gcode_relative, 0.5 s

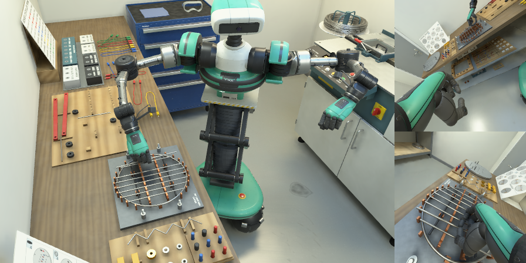R 563 -253 54, -11 19 -98, 85 53 0, 0, tips 18 38 106, 19 53 108, 7 45 64, -10 42 57, -22 42 51. L 370 420 195, 1 0 -100, -68 73 -1, 5, tips 18 -32 106, 18 -61 108, 6 -44 74, -10 -41 66, -22 -39 59. Base. Camera 1446 130 965, -76 -16 -63, -22 98 1

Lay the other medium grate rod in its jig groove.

T1 G91 G1 X2.8 Y1.4 Z-3.3 A0.1 B-0.2 C-0.2 S0.0
T2 G91 G1 X0.0 Y0.0 Z0.0 A0.0 B0.0 C0.0 S5.5
